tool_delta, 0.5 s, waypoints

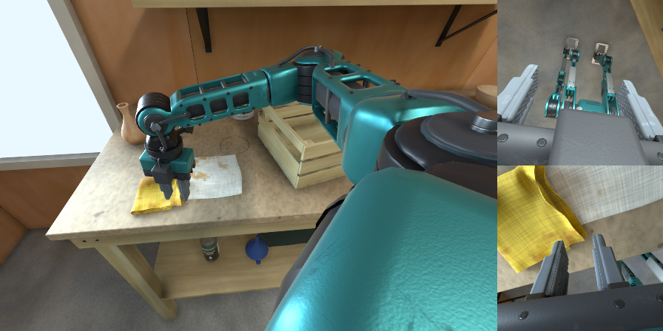R -171 393 341, -5 100 1, 100 5 -9, 31. L -311 194 34, 0 100 0, 63 0 77, 94. Camera 438, 0 67 75, 100 0 0

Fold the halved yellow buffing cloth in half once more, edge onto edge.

R499504530502500494500 L500500500
